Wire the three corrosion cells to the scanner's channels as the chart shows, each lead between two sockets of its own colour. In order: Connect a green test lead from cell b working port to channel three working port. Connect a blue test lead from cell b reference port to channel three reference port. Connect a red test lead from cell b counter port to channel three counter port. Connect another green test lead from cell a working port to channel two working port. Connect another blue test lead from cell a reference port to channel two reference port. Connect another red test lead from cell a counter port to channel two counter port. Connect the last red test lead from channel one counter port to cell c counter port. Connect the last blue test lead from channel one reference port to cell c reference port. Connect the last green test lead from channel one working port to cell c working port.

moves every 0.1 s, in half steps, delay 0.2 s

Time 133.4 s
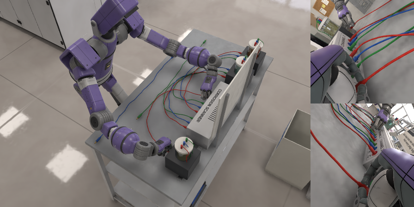C550 R504817438538592497555480581000t519537606i519557607m506545563r490543556e421783465 L562816524514594468554520581000t518464606i519443608m507455563r490457555e514784600

L504496499
R501496494499500498500
L504494499499498498500
hold
hold
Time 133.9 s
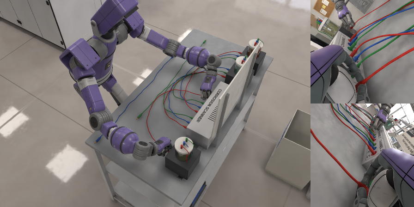C550 R504816438539592497555479581000t519536606i519557607m506545563r490543556e420784465 L562816524514593467555521581000t518464606i519443608m507455563r490457555e514784601

R502496496491502487500 L506496498491496487500
R502494496483504475500t501518491i505480482 L506496498482494474500
R502494496481506472500 L506496498478492471500
R504496495484506472500 L507496500479492473500
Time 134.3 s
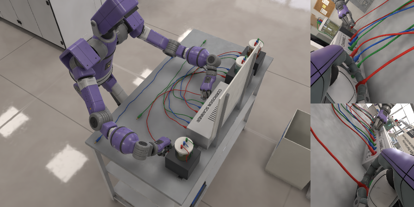C550 R504816438542590495554479582000t519536606i519557607m506545563r490543556e419785465 L563816524518592465554520581000t518464606i519443608m507455563r490457555e513786602

R504498495485506474500 L507498500482492474500
R504498495485506478500 L509496499484494477500
R507498493492504488500 L512496497492496488500
R510498490502500499500 L514498493500500500500
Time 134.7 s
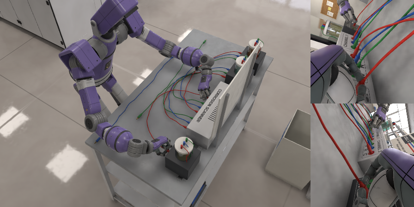C550 R505816438558580482553480582000t519536606i519557607m506545563r490543556e411793469 L563816524537581454554521581000t518464606i519443608m507455563r490457555e507793610

R513498487502500503500 L518498490502500503500
R514498485 L519498492
R515500487 L517500493
R513498487500502500500 L519498492500498500500
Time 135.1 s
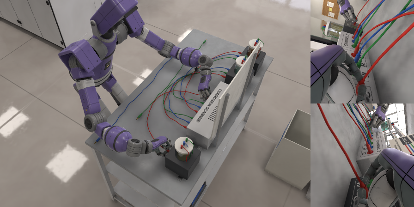C550 R505816437560577480553480582000t519536606i519557607m506545563r490543556e411793470 L564816523540579453555521581000t518464606i519443607m507455563r490457555e506793609

R516498484 L522498490
R518500483 L522498490t502479487i504519487
Rt501521487i504481488
R514498485
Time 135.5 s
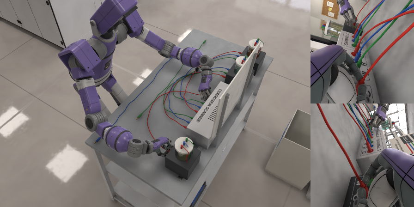C550 R506816436559578481553480582000t519536606i519557606m506545563r490543556e413792469 L565816522539580453555521581000t519464605i519443607m507455563r490457555e507793608

R514498488502502499500 L518496490
hold
R512496492t500514493i503485491 L516496492t501485492i503515490
R507496496t500505498i501494497 L509496496t500495498i501506497
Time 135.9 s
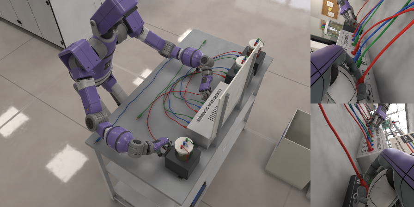C550 R507816436559578481553480582000t520537604i519557607m506545563r490543556e413792469 L566816522539579453555521581000t519463604i519443607m507455563r490457555e507793607

R500496500t500499500i500500501 L501494502t500501500i500500501
R497494502t500499500i500501500 L498494504t500501500i500499500
R495494503t500499501i500502500 L498494504t500502501i500499500
R492482506t500498500i500502499 L492482506t500502500i500499499
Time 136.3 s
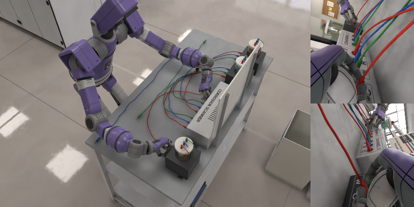C550 R506816436560578481553479582001t521536605i519558608m506545563r490543556e412792469 L566816522540579453555521581001t520464604i519442608m507455563r490457555e507793609

R485470510t499496500i499504499 L485468510t499505500i499495499m500500502r500501502
R477458516504506502500t499496500 L475456517501494504500t498505501m500501505r500501505
R466450521508516504500t498498500i499503500m500499505r500499504 L465448526501486509500t498503501i499496500m500502507r500501505
R447448529512532507500t498499501m500499506r500499505 L452448547502474513500m500501507r500501505
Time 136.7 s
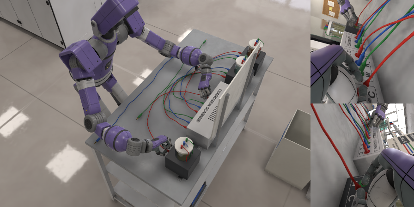C550 R505812437560578480554479582005t521533605i518561607m506545563r490543556e410793469 L564812524540579453554521581005t520467605i518440607m507455563r490457556e507793611

R429456534517544510500i500501501m500500506r500499505 L445456569504462517500m500500506r500501505
R415470531520548511500t499499501m500500506r500499505e414524522 L444472589505454521500r500501504
R405482523520550511500i500501500m500499505r500499505e415522528 L449486602504452524500r500501503e445506593
R400492520521550513500m500499504e416518533 L451494610504450524500r500501502e435504590
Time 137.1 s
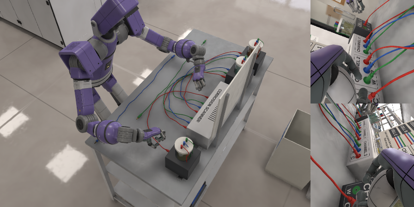C550 R493802443551582475571477566009t518530606i518564607m506544568r490541561e397796470 L555802534541583463536523590009t518471606i518436607m507457572r490459563e503794624

R398496516521550513500e421514537 L457498614504450524500e431500583
R398502514521552513500e429512541 L459500615504450524500e427498574
R398504514522552514500e437512545 L460504616507448524500e423500562
R399504511521550513500e445510544 L464506614507450524500e422502548
